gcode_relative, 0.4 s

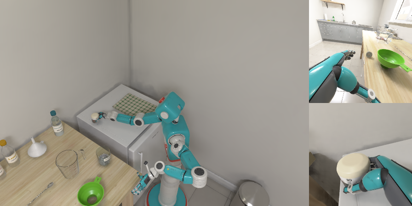R 544 -369 41, 86 11 -50, 13 -99 0, 57, tips 10 -2 83, 14 65 83, 2 65 83, -8 64 80, -18 62 71. L 330 291 189, 81 -31 -50, -36 -93 0, 63, tips 10 25 69, 14 -87 70, 3 -88 71, -9 -88 69, -21 -84 54. Camera 400 939 1322, -17 -73 -66, -98 18 5

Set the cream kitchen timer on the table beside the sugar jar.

T1 G91 G1 X-0.5 Y0.6 Z18.8 A0.0 B0.0 C0.0 S42.4
T1 M100 (thumb) -0.8 -1.2 0.3
T2 G91 G1 X0.1 Y0.8 Z19.3
